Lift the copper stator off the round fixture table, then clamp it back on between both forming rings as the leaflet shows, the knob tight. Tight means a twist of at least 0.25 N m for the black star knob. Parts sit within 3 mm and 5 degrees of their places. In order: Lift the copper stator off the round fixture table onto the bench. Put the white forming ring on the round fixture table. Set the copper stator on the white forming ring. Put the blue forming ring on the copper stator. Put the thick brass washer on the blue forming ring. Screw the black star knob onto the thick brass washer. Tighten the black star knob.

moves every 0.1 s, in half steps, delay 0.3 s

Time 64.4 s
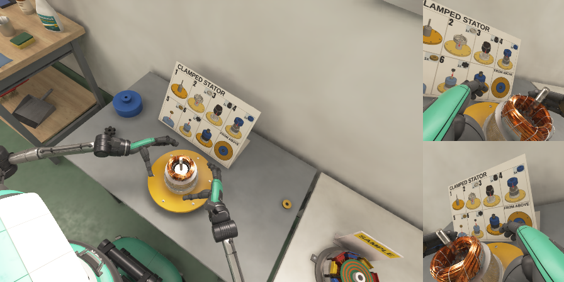C558 R506696327429550550555495583096t515471613i521623613m504623614r487623611l471619590e543679199 L476697345574549454445505417096t515529614i521377613m504377615r488377611l472384593e344681328

hold
hold
L502500498
hold
L500500500
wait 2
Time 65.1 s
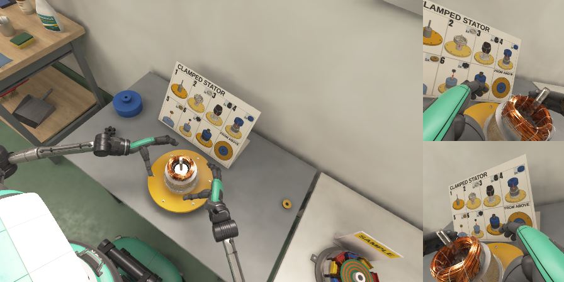C558 R506696327429550550555495583096t515471613i521622614m504623614r487623611l471619590e544679199 L476697345574550454445505417096t515529614i521378613m504377615r488377611l472382592e344681328

hold
Lt500498501i499502502m500507502r500502501
Lt500494504i497507506m500538502r499520506l500507505
Lt501488507i495513508m501567484r500564496l502538515
Lt501486508i495515508m502566465r502577470l506570498
Lt501489506m502541460r503558452l507570466
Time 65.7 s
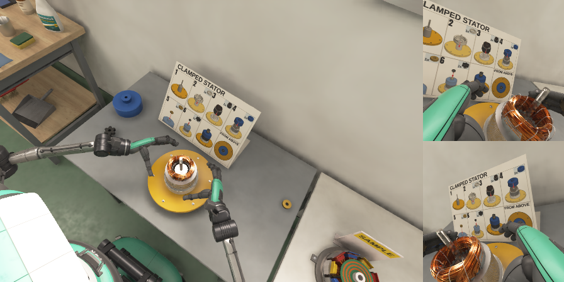C558 R506696327429550550555495583096t515471613i521622614m504623614r487623611l471619590e544679199 L476697345574550454445505417096t515528614i520379614m504381616r488378611l472382592e344681328

Lr502523463l505541456
Lt500497501m501504489r501504481l501509469
Lm500501496l500500488
Lt499500500r500500496
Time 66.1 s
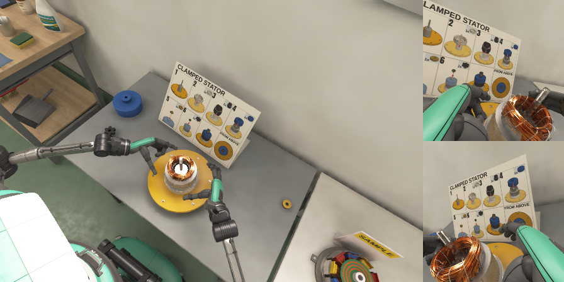C558 R506696327429550550555495583096t515471613i521622614m504623614r487623611l471619590e544679199 L476697345574550454445505417075t516514622i515394623m506454581r489458578l478459581e344681328

Lr500500498l501500498
Rt500501501i499499501m500497501
Rt500504504i498495505m500477504r500489505l500497503 Lr500500499
Rt501510507i496489508m500439491r500449502l502473515
Rt499514508i495485509m502429469r502422475l505435507
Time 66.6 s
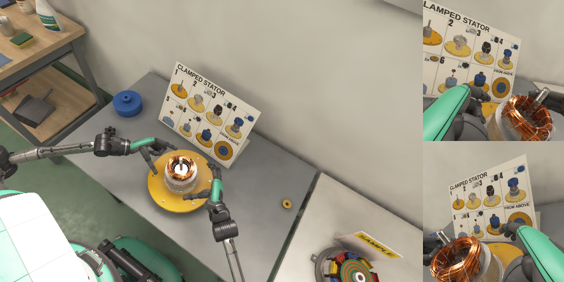C558 R506696327429550550555495583096t515471613i521622614m504623614r487623611l471619590e544679199 L476697345574550454445505417072t515513623i515394624m506456575r490460567l478461560e344681328

Rt502512506m502448461r502433456l507425476
Ri498493503r502468456l506448457
Rt500504501r501493475l503482465
Rm501498493r501499491
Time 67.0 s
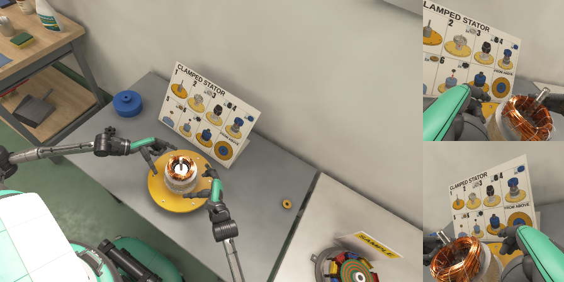C558 R506696327429550550555495583094t515480620i517613621m504566607r487573613l473590605e544679199 L476697345574550454445505417072t515513623i515394624m506456575r490460566l479461560e344681328

Rr501499496
Rl501500498
Rm500500499
Rl501500498
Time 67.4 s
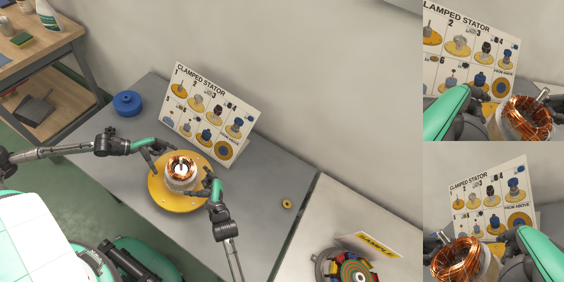C558 R506696327429550550555495583072t515488623i515606624m506544578r490541568l478538564e544679199 L476697345574550454445505417072t515513623i515394624m506456575r490460566l479461560e344681328

Rl500500498
hold
hold
Rl500501499
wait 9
R519504495498506500500t500510502i500496501 L487500514500496502500t500496501i500510502
R540508491496512499500t500516502i500491502 L474502530500490502500t500491502i500515502
R563514487494518497500t500517501i500489501e502476476 L461504548500484502500t500489501i500516501
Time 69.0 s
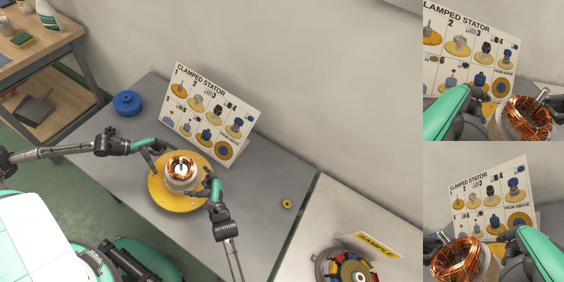C558 R506696327429550550555495583071t515488623i515606624m506544574r490540566l479539560e544679199 L476697345574550454445505417072t515513623i515394624m506456575r490460566l479461560e344681328

R580516486492524497500t500512500i500487500e503472474 L451504560499480504500t500487500i500512500
R593520482491528496500t500511500i500488500 L443504571499478506500t500489500i500510500
R597524481491530496500i500487500 L440504577499476504500t500489500i500505500
R601522481491532496500t500510500i500494501 L437504578499474504500t500495500i500505500
